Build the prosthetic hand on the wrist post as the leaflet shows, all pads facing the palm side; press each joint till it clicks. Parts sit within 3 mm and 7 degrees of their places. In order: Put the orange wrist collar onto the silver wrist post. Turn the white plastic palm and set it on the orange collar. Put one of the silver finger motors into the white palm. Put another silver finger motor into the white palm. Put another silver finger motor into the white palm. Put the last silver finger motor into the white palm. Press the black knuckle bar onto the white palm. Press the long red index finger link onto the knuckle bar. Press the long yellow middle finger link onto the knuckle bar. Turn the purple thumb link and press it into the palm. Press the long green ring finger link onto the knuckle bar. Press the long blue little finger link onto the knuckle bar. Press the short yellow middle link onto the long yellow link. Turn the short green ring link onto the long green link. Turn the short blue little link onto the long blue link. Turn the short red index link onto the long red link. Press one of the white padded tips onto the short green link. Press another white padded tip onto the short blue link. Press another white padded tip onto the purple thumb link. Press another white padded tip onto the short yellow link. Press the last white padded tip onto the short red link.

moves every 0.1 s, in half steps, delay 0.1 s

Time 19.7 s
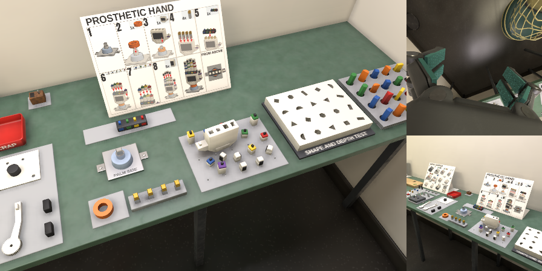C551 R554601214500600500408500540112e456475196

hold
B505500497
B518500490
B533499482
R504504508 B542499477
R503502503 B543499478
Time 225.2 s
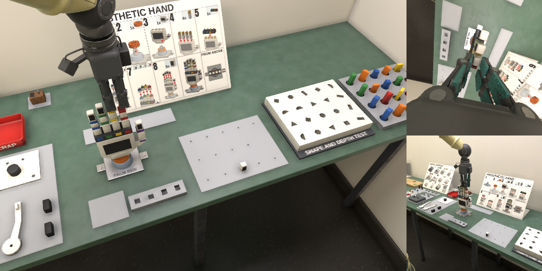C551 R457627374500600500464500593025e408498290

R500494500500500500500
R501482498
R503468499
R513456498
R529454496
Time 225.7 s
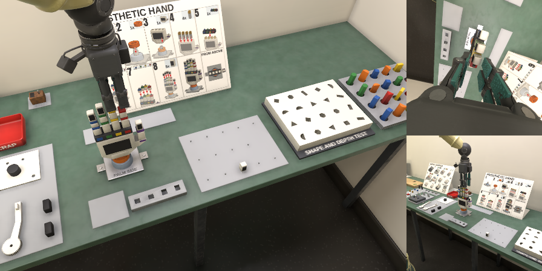C551 R458623374500600500464500593028e408496287

R553482494
R570516496
R582546496
R589560496500500500503
R590566492
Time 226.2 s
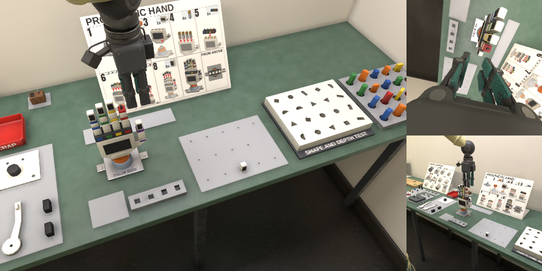C551 R475625373500600500464500593028e423497293

R590564492e567528544
R592564493e568530542
R590564492e575532540
R591564490e579534535
R590566492e579538533
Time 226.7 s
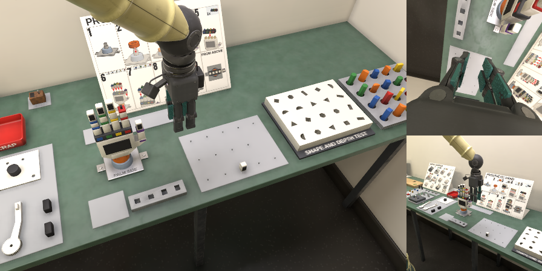C551 R499642371499600500464500593031e443505304

R589566494e579540533
R589564494501502498500e579542529
R590564492e580546527
R588564492
R581560493
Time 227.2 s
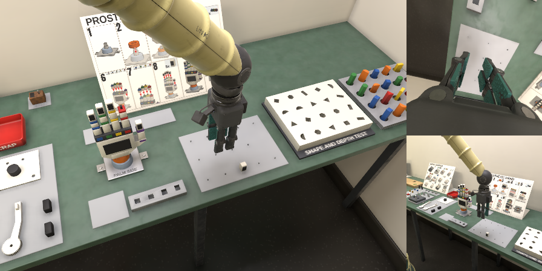C551 R524660369499600500465500594031e465517311

R570554494
R553542496
R533530497
R517518500
R507512498
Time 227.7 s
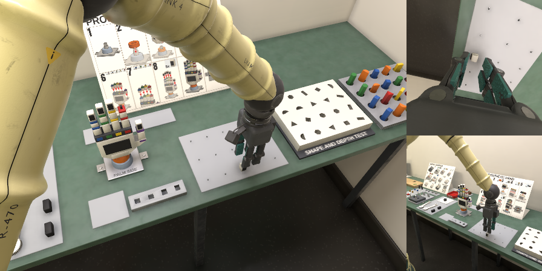C551 R539672368500600500465500594031e477526314

hold
hold
hold
R500508500
R497518501500498500500
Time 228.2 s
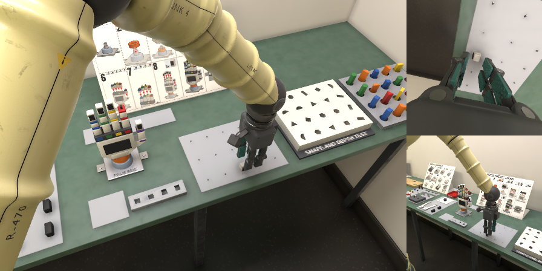C551 R539674368500600500465500594031e478527315

R497526501
R497528501
R498522499
R498512499
hold
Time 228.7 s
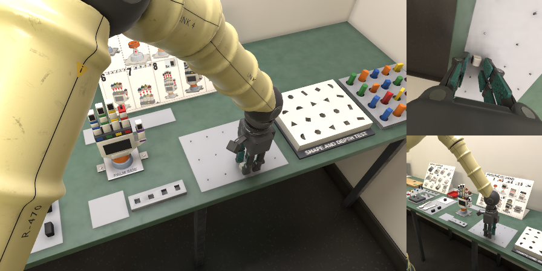C551 R539680368500600500464500593031e480530317

hold
R500498500500500500479
hold
hold
R501498498
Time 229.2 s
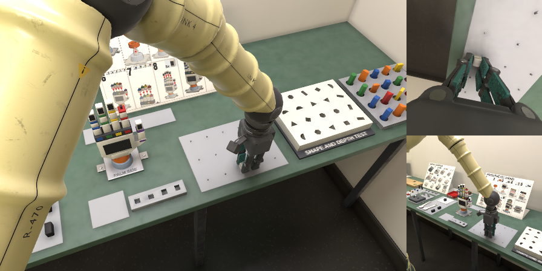C551 R539680368500600500464500593018e480530317

hold
hold
hold
R498484499
R494466500
R480440501
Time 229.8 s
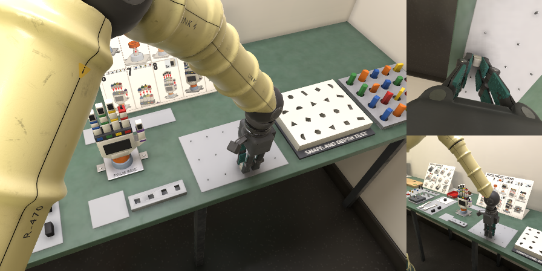C551 R539678368500600500464500593018e479528315

R463422503
R442414507
R426418505
R417426506
R412434508
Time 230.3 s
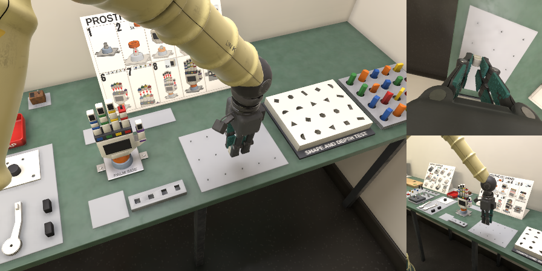C551 R526658369500600500464500593018e462513309

R409438512e411462481
R405440510e412464479
R403442509
R405442510
R405442510
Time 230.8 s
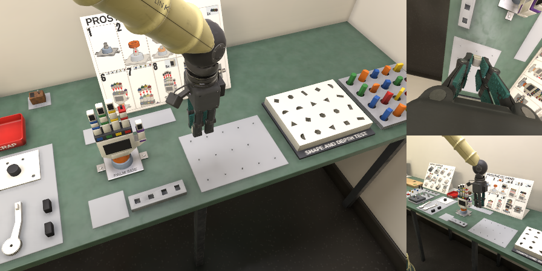C551 R501642372500600500464500593018e439503302

R402444511
R402444511
R405446510
R409454510
R418464509
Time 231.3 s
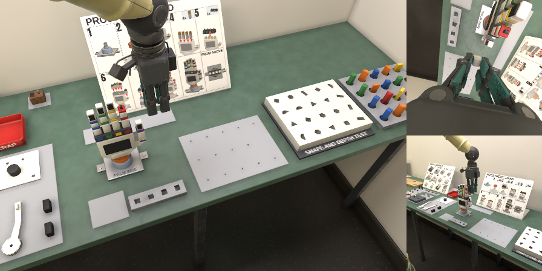C551 R475627375500600500464500593018e419497293

R436480507e450500484
R456494505e464504493
R475504504e485504499
R490508503e497502501
R497508501e501502503
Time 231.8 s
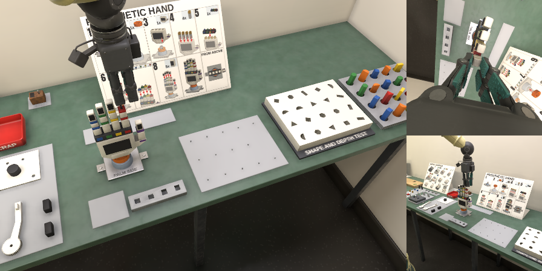C551 R462624376500600500464500593018e411498291

R498502499e502500501
hold
hold
hold
R502504501
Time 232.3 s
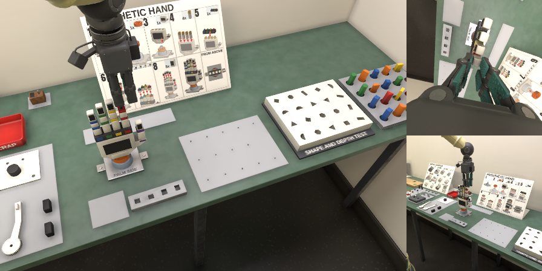C551 R462624376500600500464500593018e411498291

R500508500
R500510500
R500508500
R500508500
R498508499
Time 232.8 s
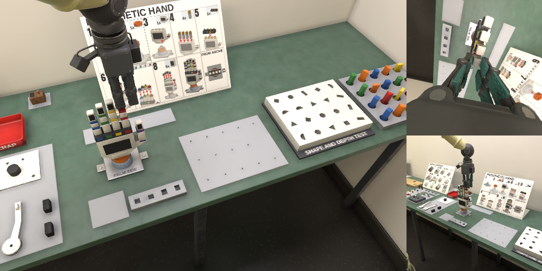C551 R462627376500600500464500593018e412498292

R499506497
hold
hold
R500510500
R498514499
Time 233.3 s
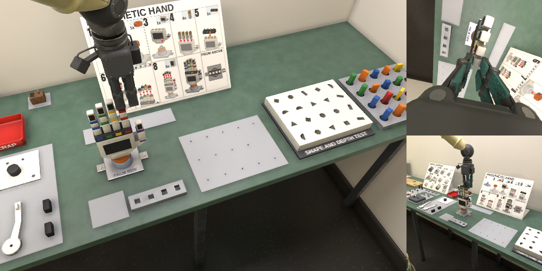C551 R462627376500600500464500593018e412499292

R498516499
R499514497
R498512499
hold
hold
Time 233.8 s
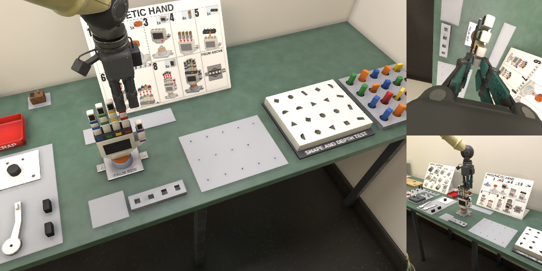C551 R462629376499600500464500593018e413499293

R498508499501500498515
R498504499501500498510
hold
hold
hold
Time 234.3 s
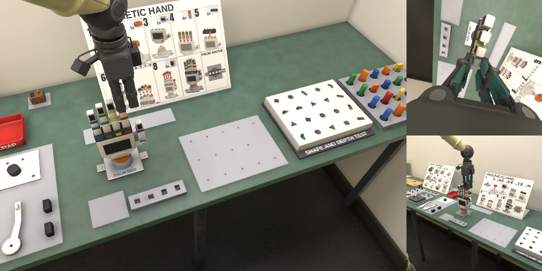C551 R462628376500600500464500593019e412499293

hold
R500498500
R501494498
R501486498
R503474499
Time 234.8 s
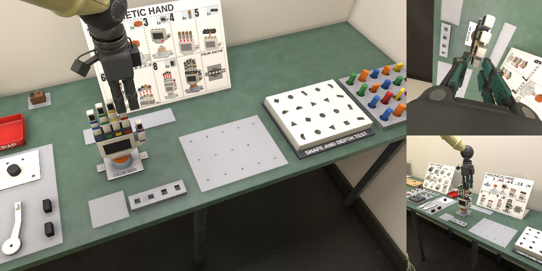C551 R462628376500600500464500593028e412499292

R506454496500498500500
R509440493500490500500
R514440490500462500500
R519452488498436499500
R524462487497424501500
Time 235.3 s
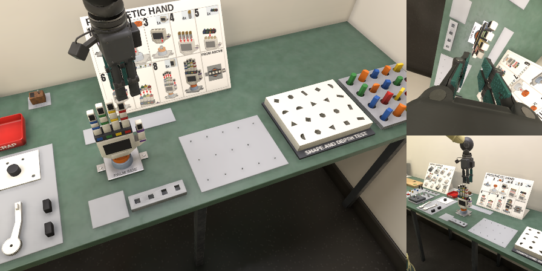C551 R465614374500600500441500581028e418491284

R524466485499422502500
R523472485500436500500e561474467
R520476486500454500500
R512484491500474500500
R508490495500490500500
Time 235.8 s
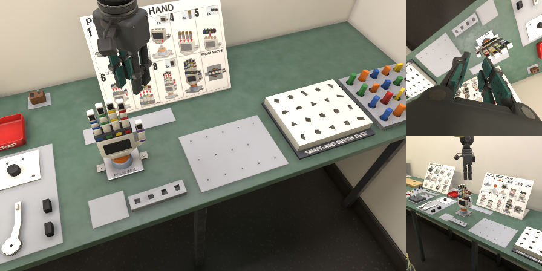C551 R471607371500600500409499541028e433485276

hold
hold
hold
R500500500
hold
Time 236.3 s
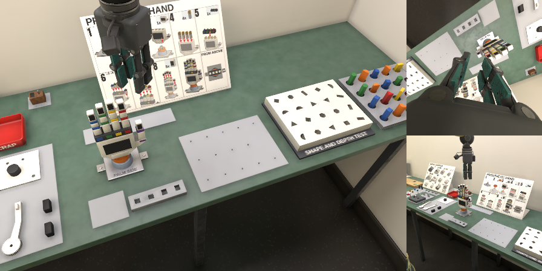C551 R472607371500600500409500540028e434485275

hold
R497500501
hold
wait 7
R501498498
hold
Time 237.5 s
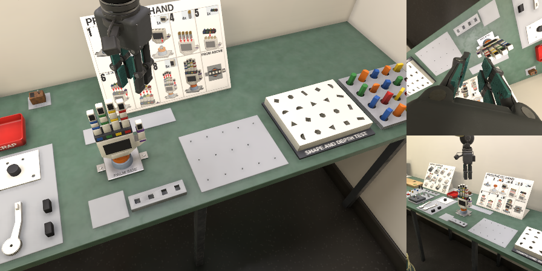C551 R472607371500600500409500541028e434485275

hold
hold
hold
hold
hold
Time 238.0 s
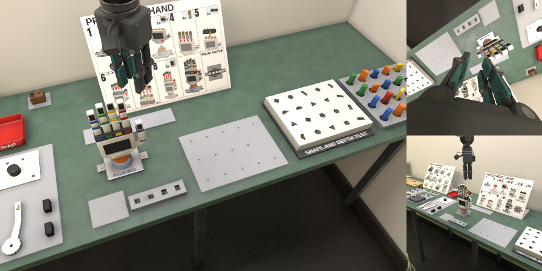C551 R472607371500600500409500541028e434485275

done
